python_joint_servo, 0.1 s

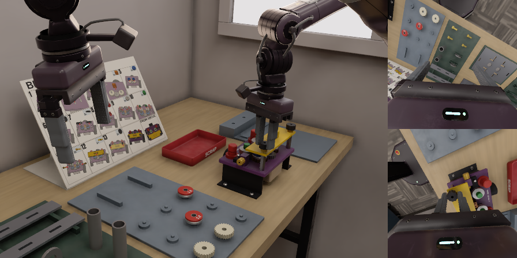R joints 105 45 -121 110 -67 3 -100, 442 -206 141, 0 0 -100, 96 -30 0, 26. L joints 131 44 -135 90 -72 36 151, 523 286 303, -4 -14 -99, -36 93 -11, 110. Torso joints 849. Base. Camera 85 652 541, 51 -77 -38, -82 -57 3
right.servo_j([1.825, 0.787, -2.119, 1.916, -1.166, 0.046, -1.753])
right.gripper.move(0.026)
left.servo_j([2.283, 0.761, -2.354, 1.566, -1.257, 0.624, 2.643])
left.gripper.move(0.110)
torso.move(0.849)
base.move(0.000, 0.000, 0.000)

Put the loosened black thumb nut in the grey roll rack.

right.servo_j([1.861, 0.771, -2.160, 1.919, -1.141, 0.066, -2.238])
right.gripper.move(0.020)
left.servo_j([2.284, 0.762, -2.354, 1.567, -1.257, 0.624, 2.643])
